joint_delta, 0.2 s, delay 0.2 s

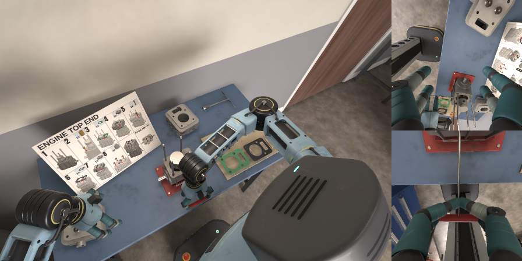R joints 78 21 -94 119 -95 86 16, 275 3 140, -16 2 -99, -12 -99 0, 0, tips 19 0 125, 19 8 128, -19 45 131, -19 -40 131. L joints 92 85 -78 128 -74 92 53, 362 274 282, 3 -20 -98, 99 14 0, 82, tips 19 49 131, 19 -49 131, -19 -49 131, -19 49 131. Torso joints 729. Base. Camera 135 153 923, 41 -35 -84, -58 -81 6

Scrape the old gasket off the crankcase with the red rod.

R496530500506508498478500t500527478i500457456m500431463r500564461 L500498500499500501501501t500500500i500500500m500500500r500500500 B500500500
